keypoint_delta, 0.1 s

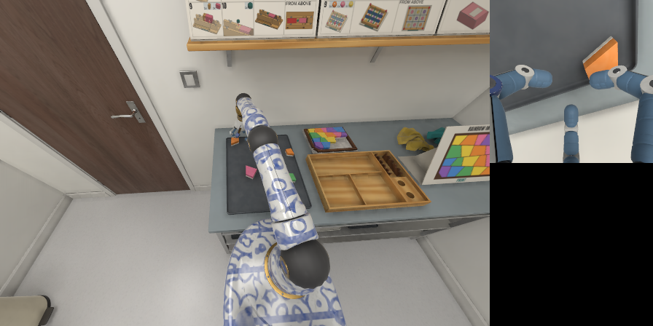R -15 674 717, -4 99 13, -68 -12 72, 46, tips 0 -32 136, 26 15 134, -27 15 134. Base. Camera 745, 0 79 61, 100 0 0

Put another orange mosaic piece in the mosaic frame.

R463511508489501513501496510t500503497i496498498m504498498
